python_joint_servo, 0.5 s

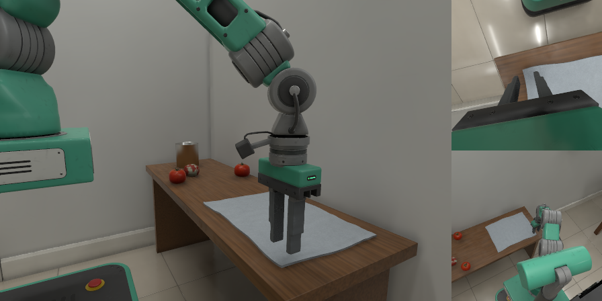R joints 33 32 30 78 0 39 -33, 478 -276 49, 0 0 -100, 0 100 0, 35. Torso joints 267. Camera 179 -619 288, 46 87 -17, 89 -47 -1
arm.servo_j([0.584, 0.567, 0.532, 1.364, -0.003, 0.681, -0.580])
arm.gripper.move(0.035)
torso.move(0.267)

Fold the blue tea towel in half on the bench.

arm.servo_j([0.585, 0.642, 0.548, 1.323, -0.002, 0.628, -0.582])
